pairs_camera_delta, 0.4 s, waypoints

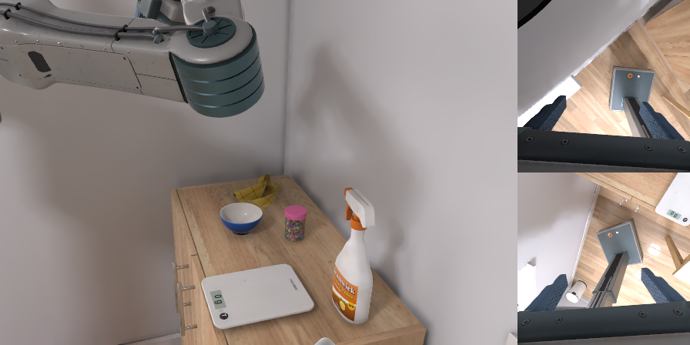R -206 -226 889, -38 78 49, 65 60 -46, 110. L -811 -294 1214, -1 91 41, 89 20 -42, 110. Camera 678, 1 -91 -41

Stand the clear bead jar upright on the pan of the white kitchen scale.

R: position x=-10 y=-46 z=+58 rotation rx=-1.7 ry=+9.6 rz=+39.9 | L: position x=+0 y=+0 z=+0
